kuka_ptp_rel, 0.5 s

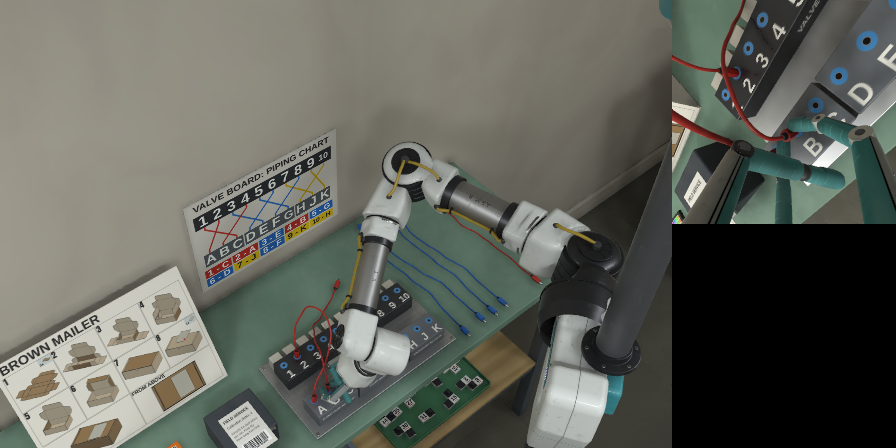R joints 94 25 -115 118 -127 80 130, 481 -62 76, 48 -13 -87, -76 44 -48, 38, tips 0 53 154, 10 6 200, -10 5 201. Torso joints 400. Base. Camera 153 752 1565, 23 -63 -74, -95 -32 -2

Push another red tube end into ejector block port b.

PTP_REL {A1 -0.24, A2 -0.09, A3 -0.08, A4 -0.20, A5 -0.23, A6 -0.09, A7 0.03}
GRIP(23.1)
